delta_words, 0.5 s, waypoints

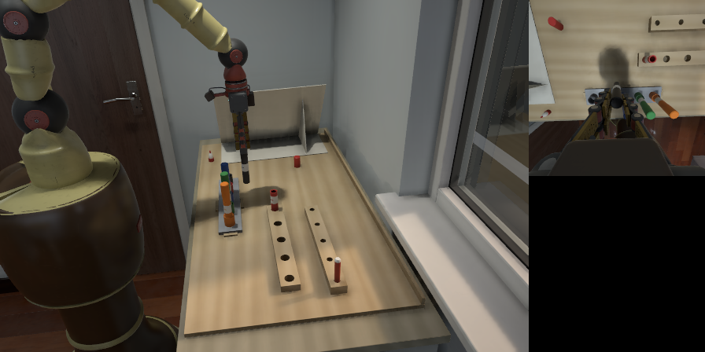R -102 524 1117, 0 100 -1, 10 -1 -99, 22. Base. Camera 732, -3 49 87, 100 7 0

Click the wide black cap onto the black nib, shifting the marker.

R left 58 down 4 away 75 tipaway 0 close 10 B500500500
